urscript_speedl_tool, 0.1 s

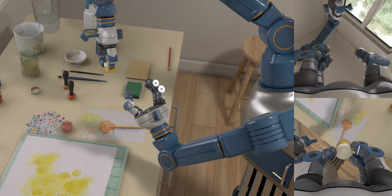R -80 920 1326, 11 92 -37, -29 38 88, 26, tips 0 -24 115, 16 24 117, -16 25 117. L 22 903 1150, -48 -67 57, -82 11 -56, 52, tips 0 38 116, 15 -37 117, -15 -36 118. Camera 1142, 3 63 78, 100 -5 0

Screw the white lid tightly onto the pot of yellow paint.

speedl(in_tool([0.002, -0.207, -0.057, 0.51, -0.12, -0.73]), a=5) # right
rq_move(229) # right
set_thumb([0.000, 0.000, 0.000]) # right
set_index([0.000, 0.000, 0.000]) # right
set_middle([0.000, 0.000, 0.000]) # right
speedl(in_tool([0.000, 0.000, 0.000, 0.00, 0.00, 0.00]), a=5) # left
rq_move(140) # left
set_thumb([0.000, 0.000, 0.000]) # left
set_index([0.000, 0.000, 0.000]) # left
set_middle([0.000, 0.000, 0.000]) # left
